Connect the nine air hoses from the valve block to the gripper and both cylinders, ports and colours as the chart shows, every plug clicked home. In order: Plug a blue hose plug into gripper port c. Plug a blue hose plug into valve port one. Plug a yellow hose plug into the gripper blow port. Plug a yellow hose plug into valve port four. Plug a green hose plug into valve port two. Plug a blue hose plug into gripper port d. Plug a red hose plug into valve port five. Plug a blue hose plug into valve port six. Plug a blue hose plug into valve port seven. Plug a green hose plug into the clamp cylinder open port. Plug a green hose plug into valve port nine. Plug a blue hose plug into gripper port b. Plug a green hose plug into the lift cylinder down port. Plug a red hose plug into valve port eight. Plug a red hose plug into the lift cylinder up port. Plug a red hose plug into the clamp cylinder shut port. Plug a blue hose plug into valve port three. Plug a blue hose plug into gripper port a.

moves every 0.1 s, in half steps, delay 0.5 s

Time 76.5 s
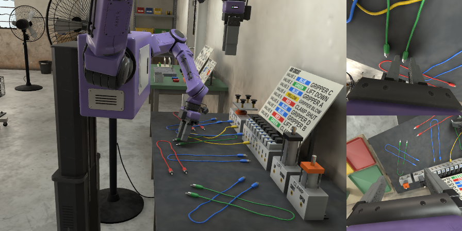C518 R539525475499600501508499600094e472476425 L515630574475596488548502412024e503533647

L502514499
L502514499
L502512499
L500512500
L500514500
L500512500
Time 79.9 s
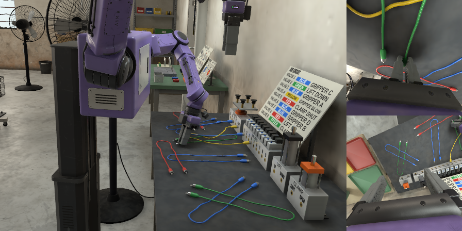C518 R539525474499600501508499600094e472476425 L515634574474596488548502412012e505534645

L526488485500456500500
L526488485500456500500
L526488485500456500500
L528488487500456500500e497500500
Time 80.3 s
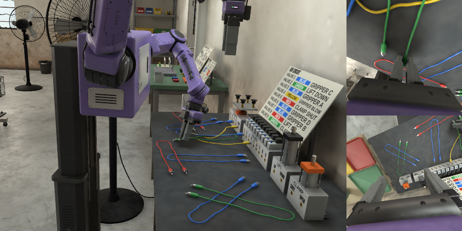C518 R539525474499600501508499600094e472476425 L517629572476596485559502419013e503533647

L528490487502456499500
L528490487500456500500
L528488487500456500500
L528490487500456500500
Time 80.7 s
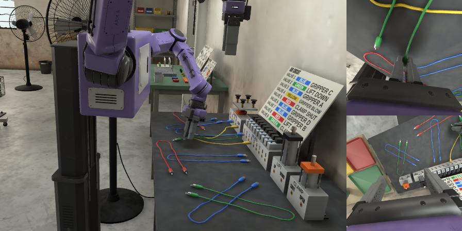C518 R539525474499600501508499600094e472476425 L522627570481596479577502437012e502532647

L527492490500456500500
L528492494499458498500
L532494499499458498500e495502504
L530494503500456500500
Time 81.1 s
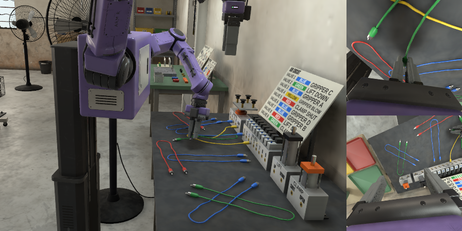C518 R539525475499600501508499600094e472476425 L526625567487596476591502459012e502531647

L531496504500456500500
L530496507500456500500
L532496506502456499500
L530496507502456499500
